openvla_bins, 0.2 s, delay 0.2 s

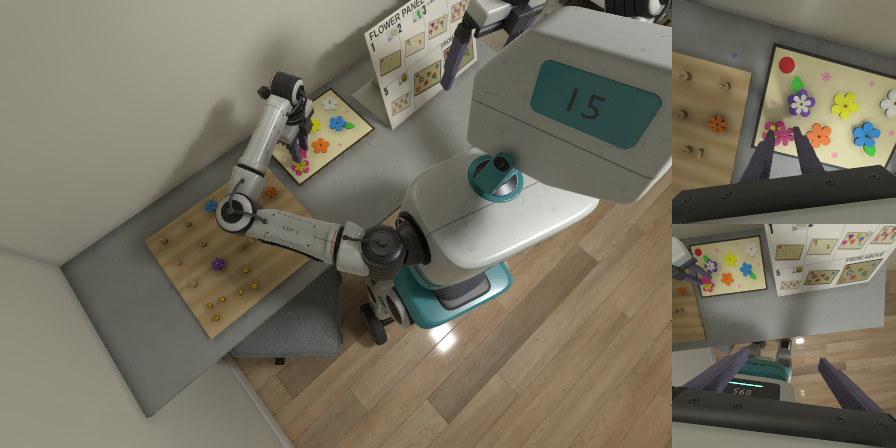R 288 -316 708, 2 35 94, 90 -41 13, 128. L -105 -210 1010, 2 36 93, 45 -84 32, 34. Base. Camera 930, -2 -35 -94

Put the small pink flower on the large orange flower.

128 128 128 128 128 128 255 141 118 135 128 128 130 50 128 128 128
